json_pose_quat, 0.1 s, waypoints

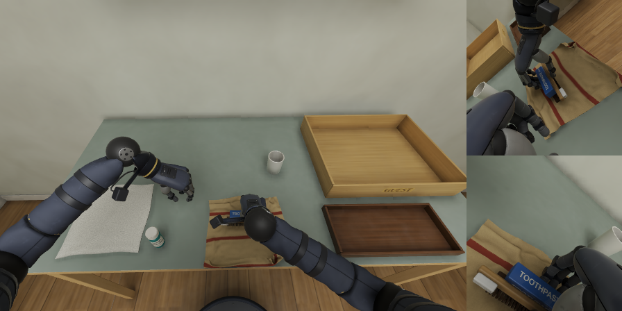R 415 -42 38, 0 1 -100, 100 2 0, 31, tips 15 26 124, 21 72 125, 4 72 125, -12 72 122, -28 70 109. L 434 158 125, 0 0 -100, 1 100 0, 12, tips 15 -27 124, 15 -66 126, 6 -43 75, -10 -40 66, -21 -39 60. Base. Head 0 49. Camera 128 0 674, 66 0 -75, 0 -100 0
{"right": {"position": [0.415, -0.042, 0.038], "rotation": [0.000, -0.699, -0.715, -0.004], "gripper": 0.031, "thumb": [0.015, 0.026, 0.124], "index": [0.021, 0.072, 0.125], "middle": [0.004, 0.072, 0.125], "ring": [-0.012, 0.072, 0.122], "little": [-0.028, 0.070, 0.109]}, "left": {"position": [0.434, 0.158, 0.125], "rotation": [0.001, -0.006, -1.000, 0.001], "gripper": 0.012, "thumb": [0.015, -0.027, 0.124], "index": [0.015, -0.066, 0.126], "middle": [0.006, -0.043, 0.075], "ring": [-0.010, -0.040, 0.066], "little": [-0.021, -0.039, 0.060]}, "base": [0.000, 0.000, 0.000], "head": [-0.001, 0.850]}

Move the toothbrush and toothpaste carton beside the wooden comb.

{"right": {"position": [0.413, -0.043, 0.029], "rotation": [0.001, -0.697, -0.717, -0.003], "gripper": 0.016, "thumb": [0.015, 0.036, 0.122], "index": [0.021, 0.065, 0.124], "middle": [0.004, 0.071, 0.124], "ring": [-0.012, 0.070, 0.121], "little": [-0.028, 0.071, 0.109]}, "left": {"position": [0.433, 0.157, 0.125], "gripper": 0.013, "index": [0.015, -0.067, 0.126], "little": [-0.022, -0.039, 0.059]}, "head": [0.007, 0.847]}
